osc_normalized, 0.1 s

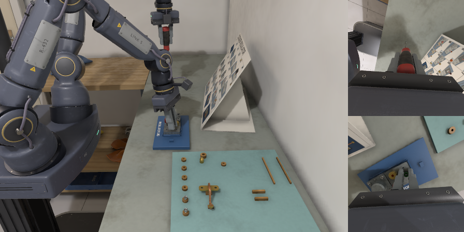R 459 14 902, 16 -7 -98, -40 -92 0, 11. L 429 386 1102, 1 0 -100, 96 28 1, 29. Base. Camera 498 -761 1350, -4 88 -47, 100 2 -4

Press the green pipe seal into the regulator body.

[0.002, 0.001, -0.007, 0.000, 0.000, 0.000, 0.87, 0.000, 0.000, 0.000, 0.000, 0.000, 0.000, 0.97, 0.000, 0.000, 0.000]
